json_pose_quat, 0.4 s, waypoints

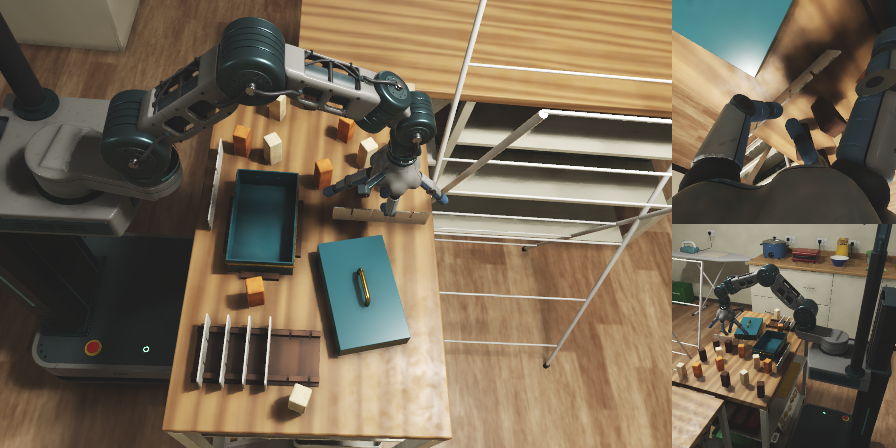R 688 -7 89, -1 0 -100, 1 100 0, 12, tips 0 -15 156, 123 0 139, 0 16 155, -123 0 139. Base. Camera 492 -594 1011, 9 49 -87, 100 0 10
{"arm": {"position": [0.688, -0.007, 0.089], "rotation": [0.003, -0.007, -1.000, -0.002], "gripper": 0.012, "thumb": [0.000, -0.015, 0.156], "index": [0.123, 0.000, 0.139], "middle": [0.000, 0.016, 0.155], "ring": [-0.123, 0.000, 0.139]}, "base": [0.000, 0.000, 0.000]}

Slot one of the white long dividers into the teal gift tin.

{"arm": {"position": [0.688, -0.007, 0.087], "rotation": [0.000, -0.007, -1.000, -0.002], "gripper": 0.009, "thumb": [0.000, -0.016, 0.157], "index": [0.123, 0.000, 0.138], "middle": [0.000, 0.016, 0.156], "ring": [-0.124, 0.000, 0.138]}}
